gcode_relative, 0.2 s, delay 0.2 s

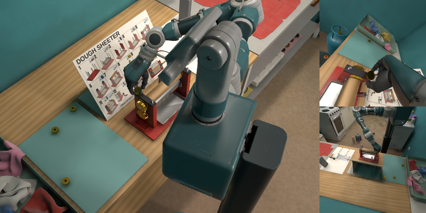R 388 -289 196, 0 0 -100, 44 90 0, 18, tips 16 24 124, 15 70 125, 7 45 70, -10 42 62, -22 41 56. Base. Camera -39 460 1220, 25 -55 -80, -91 -41 0

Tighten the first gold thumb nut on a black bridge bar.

G91 G1 X0.0 Y0.0 Z0.0 A0.0 B0.0 C0.0 S6.9
M100 (thumb) -6.3 5.9 -0.3
M100 (index) 5.4 -5.6 -0.3
